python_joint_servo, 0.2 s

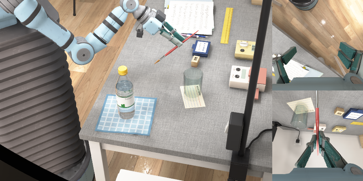R joints 29 14 98 -14 -86 30, 548 -390 190, 59 -47 -66, 60 80 -3, 6. L joints 65 0 44 0 -109 0, 552 212 176, 0 0 -100, 0 100 0, 120. Torso joints 337. Camera -181 -1460 1081, 34 67 -66, 87 -49 -5
right.servo_j([0.513, 0.246, 1.702, -0.244, -1.506, 0.515])
right.gripper.move(0.006)
left.servo_j([1.129, 0.001, 0.775, 0.000, -1.904, -0.001])
left.gripper.move(0.120)
torso.move(0.337)

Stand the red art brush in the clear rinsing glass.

right.servo_j([0.432, 0.308, 1.788, -0.304, -1.371, 0.573])
right.gripper.move(0.000)
left.servo_j([1.127, 0.000, 0.778, -0.001, -1.905, 0.000])
